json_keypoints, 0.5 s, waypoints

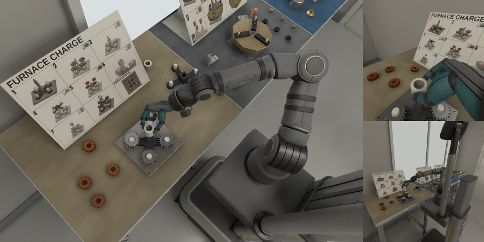R 423 219 145, -23 62 -75, 94 34 0, 15, tips 12 20 104, 12 58 105, 5 38 53. Base. Camera 192 429 912, 21 -36 -91, -73 -68 10
{"arm": {"points": [449.7, 144.7, 234.8, 405.9, 213.5, 145.0, 439.2, 225.4, 144.8], "thumb": [11.9, 19.8, 104.5], "index": [12.2, 58.0, 105.1], "middle": [5.4, 37.6, 53.1]}, "base": [0.0, 0.0, 0.000]}

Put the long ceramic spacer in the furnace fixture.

{"arm": {"points": [449.7, 144.3, 155.4, 413.2, 215.6, 65.4, 432.2, 222.4, 65.4], "thumb": [13.5, 33.6, 101.3], "index": [14.2, 44.4, 101.4], "middle": [5.4, 37.6, 53.0]}, "base": [0.0, -0.3, 0.000]}
